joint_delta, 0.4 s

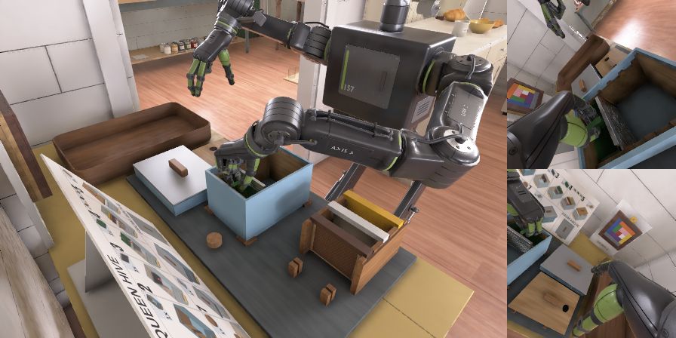R joints 120 65 -93 122 82 -83 58, 440 -249 239, 0 0 -100, 100 0 0, 96, tips 15 -12 123, 23 106 124, 6 106 125, -10 40 66, -21 39 60. L joints 80 20 -68 70 97 -71 -47, 564 2 118, 12 -5 -99, 0 100 -5, 8, tips 15 -35 124, 24 -58 125, 6 -58 125, -10 -43 56, -22 -42 51. Torso joints 330. Base. Camera 909 446 549, -54 -62 -57, -75 66 0

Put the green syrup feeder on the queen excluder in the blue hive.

R500500500500500500500500t500500500i500500500r500500500l500500500 L500499500498500500499505t500504500i500497500m500497500r500501500l501501501 B500500500
